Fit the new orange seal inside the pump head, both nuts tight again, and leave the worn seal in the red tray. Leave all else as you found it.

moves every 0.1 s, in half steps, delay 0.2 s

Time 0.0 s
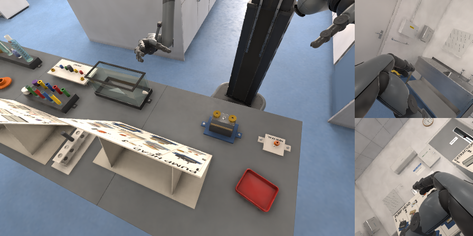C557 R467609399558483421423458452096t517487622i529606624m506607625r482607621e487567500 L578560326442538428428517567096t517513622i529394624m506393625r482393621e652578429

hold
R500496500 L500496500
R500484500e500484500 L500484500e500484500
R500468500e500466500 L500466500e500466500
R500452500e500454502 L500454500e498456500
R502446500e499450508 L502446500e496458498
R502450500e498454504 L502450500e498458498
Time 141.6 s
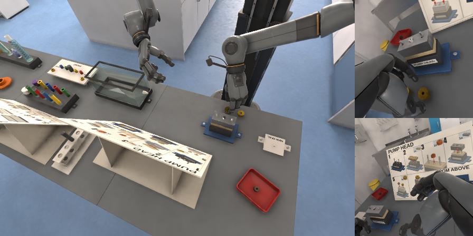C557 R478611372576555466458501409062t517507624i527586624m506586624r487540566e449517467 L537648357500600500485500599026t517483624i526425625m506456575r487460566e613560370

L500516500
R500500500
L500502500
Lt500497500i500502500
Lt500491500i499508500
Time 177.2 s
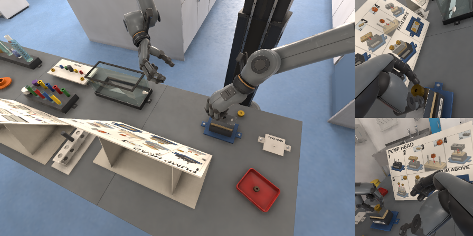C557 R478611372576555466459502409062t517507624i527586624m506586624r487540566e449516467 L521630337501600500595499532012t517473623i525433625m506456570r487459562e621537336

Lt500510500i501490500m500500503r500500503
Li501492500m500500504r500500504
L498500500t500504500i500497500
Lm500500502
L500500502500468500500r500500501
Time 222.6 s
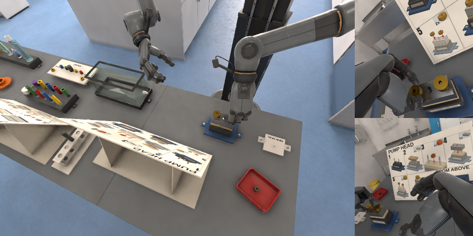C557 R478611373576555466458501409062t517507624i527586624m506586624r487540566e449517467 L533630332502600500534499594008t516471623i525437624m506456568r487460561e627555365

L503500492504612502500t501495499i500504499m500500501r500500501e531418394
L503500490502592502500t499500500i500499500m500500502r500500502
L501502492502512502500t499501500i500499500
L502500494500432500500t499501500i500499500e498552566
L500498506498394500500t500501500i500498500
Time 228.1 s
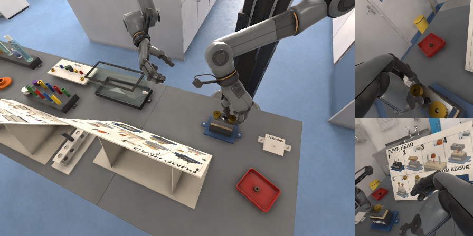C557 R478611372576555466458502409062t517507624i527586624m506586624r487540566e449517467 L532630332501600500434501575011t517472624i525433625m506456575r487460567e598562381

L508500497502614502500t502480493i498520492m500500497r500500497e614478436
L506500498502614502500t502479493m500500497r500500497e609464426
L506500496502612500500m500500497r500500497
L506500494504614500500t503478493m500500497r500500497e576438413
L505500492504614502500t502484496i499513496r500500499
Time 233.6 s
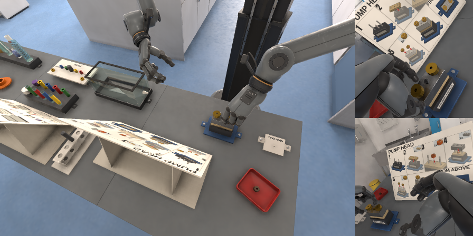C557 R478611372576555466458501409062t517507624i527586624m506586624r487540566e449517467 L534630331500600501563500578025t517482623i526425625m506456575r487460567e633550360

L498498504498414498500t500489500i499512500
L498498502498436498500t500497499i500504499
L500500502498462498500t501489498i499511497m500500498r500500498
L500502502498496498500t502482495i499518493m500500497r500500497
L502500500500526500500t502485496i499516495m500500497r500500497
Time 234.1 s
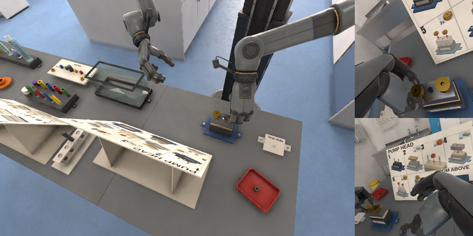C557 R478611372576555466458502409062t517507624i527586624m506586624r487540566e449517467 L533630332500600500505500600013t517474623i525434625m506456575r487460566e622559374

L504500498500558500500t501491497i499512496m500500497r500500497e549474455
L502500496500580500500t502488497i499514496m500500497r500500497
L502500496502588500500t502486496i499516495m500500497r500500497
L502500496502590502500t502483495i499517494m500500497r500500497e546444417
L502500496500592502500t502480494i498519493m500500497
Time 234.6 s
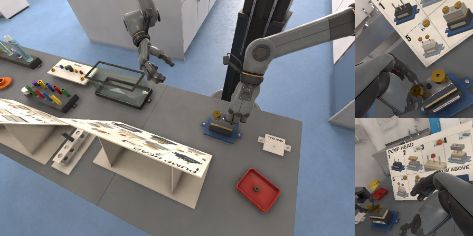C557 R478611372576555466458501409062t517507624i527586624m506586624r487540566e449517467 L533630332501600500546500589010t517472623i525436624m506456569r487460561e628555367

L502500494500586500500t502485496i499514495
L502500494502566500500t501496499i500504499m500500501r500500501
L502500494502540502500t501501500i500499500m500500502
L504500494502506500500t500501500i500498500
L502500496500474500500t499501500i500498500
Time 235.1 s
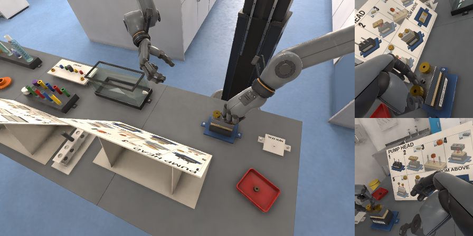C557 R478611372576555466458501409062t517507624i527586624m506586624r487540566e449517467 L533630332500600500593500537011t517473623i525436625m506456567r487460560e635541346

L500500502500444500500t499502500i500498500e504546562
L502498504500422500500t500506500i501494500m500500502r500500502
L500498504498410500500t501508500i501492500m500500504r500500504e478562590
L500500504498408498500t501496500i500504500m500500506r500500506
L498500504498410498500t500494500i499505500
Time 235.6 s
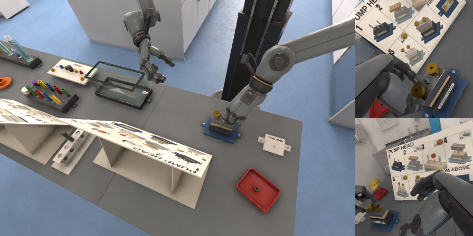C557 R478611372576555466459501409062t517507624i527586624m506586624r487540566e449517467 L534630331500600501569499572019t516478623i526430625m506456569r487460561e635547356

L498500504498416498500
L498498502498434498500t500496500i500505500e445526544
L498498502498460500500
L500500500498496500500t500497501i500500499
L502502500500528500500t500496499i499506498
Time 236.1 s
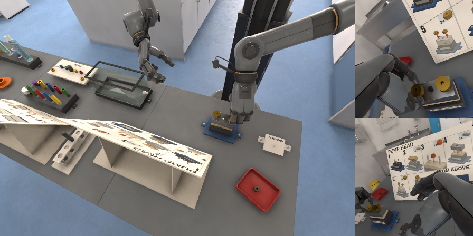C557 R478611372576555466458501409062t517507624i527586624m506586624r487540566e449517467 L533630332500600500505500600012t517473623i525434625m506456575r487460567e622559374

L502500498500558500500t501487496i499515495m500500497r500500497
L502500496500578500500t502479493i498523492e560464440
L502500496500588500500t502479493m500500497r500500497
L502498496502592500500t502478493i498522492m500500497r500500497
L502498496502592500500i498521492m500500497r500500497e532436408
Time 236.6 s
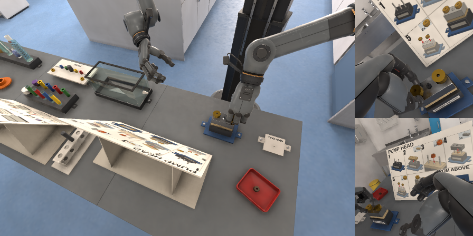C557 R478611372576555466458501409062t517507624i527586624m506586624r487540566e449517467 L533630332500600499546500589009t516472623i525436624m506456572r487460564e628556368

L502500494502586502500t503484496i499515495r500500499
L504500494502566502500t502495499i500504499m500500501r500500501
L504498494500540502500t501500500i500499500m500500502r500500502
L502498494500510500500t500501500i500499500
L502500496500484500500t499502500i500499500
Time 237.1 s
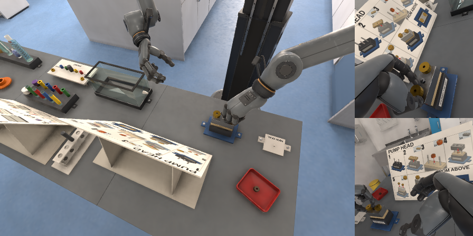C557 R478611372576555466458501409062t517507624i527586624m506586624r487540566e449517467 L533630332500600500593500537010t517472624i525435625m506456570r487460562e635541347

L502500500500460500500t499502499i500499499e505532542
L500500502500444500500t500506499i501494499m500500501r500500501
L500498504500438500500t500508500i501491500m500500503r500500502
L500500504500438500500t501496501i500502501m500500504r500500503
L498500502498438498500t500495501i499507501r500500503
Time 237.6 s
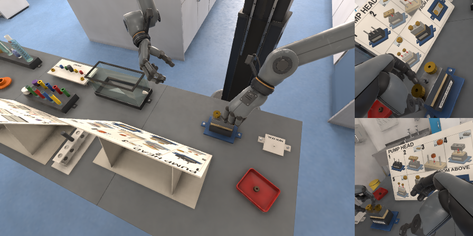C557 R478611372576555466459502409062t517507624i527586624m506586624r487540566e449517467 L534630331500600500579500562019t516478623i526430624m506456571r487460564e636545353

L498500502498442498500t500494500i499508500e469536552
L498500502498456500500t500494500i499506500
L500500502498474500500t501495499i500505498r500500499
L502500502500496500500t501489497i499512496m500500497r500500497
L500500500500518500500t503482494i499518493
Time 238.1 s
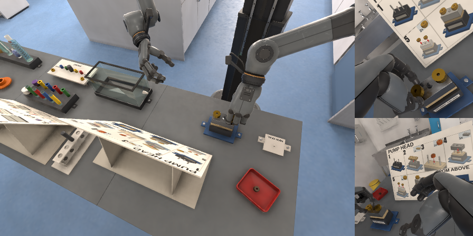C557 R478611372576555466458502409062t517507624i527586624m506586624r487540566e449517467 L533630331500600500541500591012t516473624i525435626m506456575r487460567e630555367

L500500498500540500500t502481494i498521492m500500497r500500497
L500498498500556500500t503480494i498522492m500500497r500500497
L500498498500562500500t504479493i498522491m500500497r500500497e526458436
L502500496500562500500m500500497r500500497
L502498496502562500500m500500497r500500497
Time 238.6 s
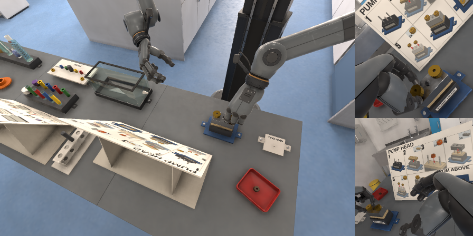C557 R478611372576555466458501409062t517507624i527586624m506586624r487540566e449517467 L533630331500600500566500575009t515471623i525436625m506456570r487460562e633552363

L500498496502560500500m500500497
L502498496502546502500m500500497r500499498
L502498496500528502500
L502498496500514500500m500500497r500499498
hold
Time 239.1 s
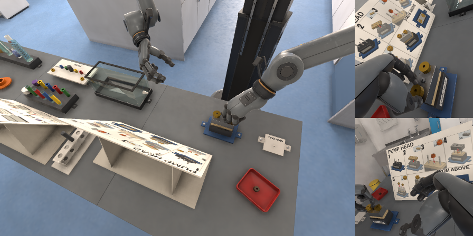C557 R478611372576555466458502409062t517507624i527586624m506586624r487540566e449517467 L533631331500600500594500535009t515471623i525436625m506456566r487459558e635541346

hold
hold
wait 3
L502498496500502500500t504481494i498520493m500499500r500499500
Lt502491498i499509497
L502498498500492500500t500501500i500500499m500501500r500501500
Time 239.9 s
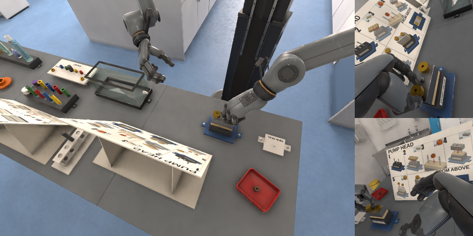C557 R478611372576555466458501409062t517507624i527586624m506586624r487540566e449517467 L533631331500600500595500532009t515471623i525436625m506456563r487458557e635539344

L500498498500476500500i500499500m500501500r500501500
L500500498500458500500t500502500i500499500e505534546
L502500502498444500500t500502500i500499500
L500500504498438500500t500503500i500497500
L500500504500438498500t502496500i500503500m500500512r500501510
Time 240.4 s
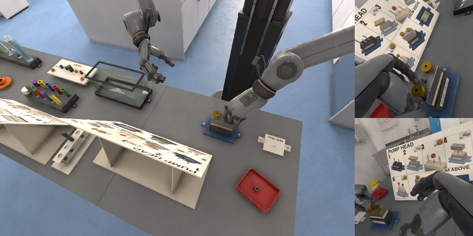C557 R478611372576555466459502409062t517507624i527586624m506586624r487540566e449517467 L533630331500600501589500546013t515474623i525434625m506456563r487459557e636543349

L500500502500438498500t503487498i499512497m500500509r500501508e476540558
L500500502498440498500t503478494i498520493m500500503r500500503
L498500502498454500500t503478493i498521492m500500497r500500497
L498500502498470500500t504478493i498521492m500500497r500500497
L500500500498494500500m500500497r500500497
